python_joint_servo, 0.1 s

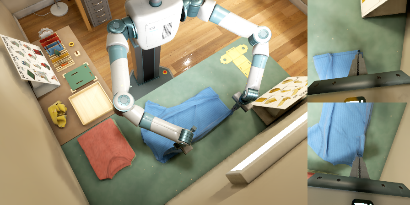R joints 91 22 -101 66 95 -80 -57, 750 -167 198, 1 0 -100, 98 19 0, 3. L joints 85 42 -108 81 -90 68 -39, 676 327 84, 0 0 -100, 98 19 0, 2. Torso joints 795. Base. Camera 859 -393 1452, -32 16 -94, 42 91 1
right.servo_j([1.591, 0.391, -1.763, 1.160, 1.654, -1.403, -1.002])
right.gripper.move(0.003)
left.servo_j([1.484, 0.728, -1.885, 1.409, -1.578, 1.187, -0.689])
left.gripper.move(0.002)
torso.move(0.795)
base.move(0.000, 0.000, 0.000)

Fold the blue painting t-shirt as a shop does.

right.servo_j([1.592, 0.479, -1.775, 1.351, 1.631, -1.384, -0.898])
right.gripper.move(0.000)
left.servo_j([1.498, 0.744, -1.918, 1.467, -1.586, 1.165, -0.646])
left.gripper.move(0.000)
